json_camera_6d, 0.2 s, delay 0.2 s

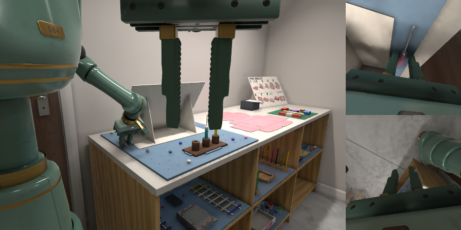R 19 -1 180, 0 97 22, -99 -3 10, 26. L -209 119 877, -30 78 55, -77 14 -62, 26. Base. Camera 1142, 0 -97 -23
{"right": {"position": [0.019, -0.001, 0.180], "rotation": [-0.108, 0.223, -0.969, -0.994, -0.029, 0.104], "gripper": 0.026}, "left": {"position": [-0.209, 0.119, 0.877], "rotation": [0.564, 0.610, -0.556, -0.768, 0.140, -0.625], "gripper": 0.026}, "base": [0.000, 0.000, 0.000]}

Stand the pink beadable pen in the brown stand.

{"right": {"position": [0.019, -0.001, 0.180], "rotation": [-0.108, 0.223, -0.969, -0.994, -0.029, 0.104], "gripper": 0.026}, "left": {"position": [-0.209, 0.121, 0.877], "rotation": [0.564, 0.610, -0.556, -0.768, 0.140, -0.625], "gripper": 0.026}, "base": [0.000, 0.000, 0.000]}
